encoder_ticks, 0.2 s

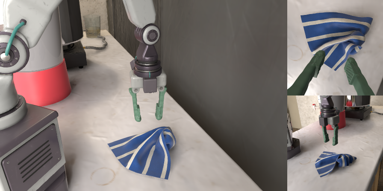R joints 40 37 126 -1 16 -71, 264 -223 129, 0 -1 -100, 54 -84 0, 39. Camera -283 -474 502, 80 38 -47, 43 -90 -1
2502,2474,3483,2032,2234,1235,39

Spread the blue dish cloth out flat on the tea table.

2455,2512,3547,2033,2137,1180,26
